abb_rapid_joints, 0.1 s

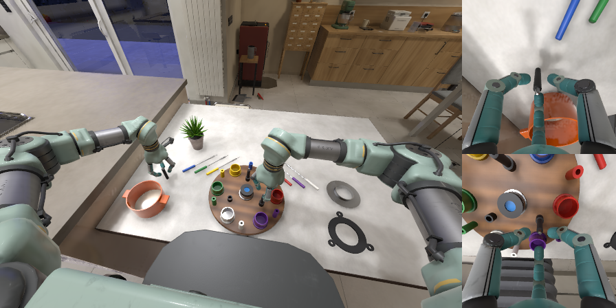R joints 79 24 -92 110 -135 105 -10, 434 -63 132, 0 0 -100, -46 -89 0, 33, tips 0 -25 147, 21 12 147, -21 12 147. L joints 76 56 -96 86 -122 86 -78, 508 395 71, 0 0 -100, 11 -99 0, 34, tips 0 25 146, 21 -12 146, -22 -13 146. Torso joints 431. Base. Camera 106 14 666, 68 11 -73, 16 -99 0
T_ROB_R: MoveAbsJ [79.2,24.4,-92.0,109.7,-134.9,105.2,-10.1], vmax, fine, tool0;
T_ROB_R: g_MoveTo 33.4;
T_ROB_R: Set_thumb [0.0,-24.6,146.7];
T_ROB_R: Set_index [21.5,12.4,146.7];
T_ROB_R: Set_middle [-21.4,12.4,146.6];
T_ROB_L: MoveAbsJ [76.0,56.2,-95.5,85.6,-121.9,85.6,-77.7], vmax, fine, tool0;
T_ROB_L: g_MoveTo 33.5;
T_ROB_L: Set_thumb [0.0,24.6,146.2];
T_ROB_L: Set_index [21.3,-12.1,146.1];
T_ROB_L: Set_middle [-21.7,-12.6,146.4];
Set_torso [431.0];
Set_base [0.0,0.0,0.0];

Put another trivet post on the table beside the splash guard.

T_ROB_R: MoveAbsJ [76.5,24.2,-93.4,108.4,-136.8,102.9,-9.7], vmax, fine, tool0;
T_ROB_R: g_MoveTo 17.8;
T_ROB_R: Set_thumb [0.0,-16.6,143.7];
T_ROB_R: Set_index [11.5,6.4,142.7];
T_ROB_R: Set_middle [-11.4,6.4,142.6];
T_ROB_L: g_MoveTo 33.7;
T_ROB_L: Set_thumb [0.0,24.7,146.2];
T_ROB_L: Set_index [21.0,-12.2,146.0];
T_ROB_L: Set_middle [-21.0,-12.1,146.4];
Set_base [0.1,0.1,0.0];
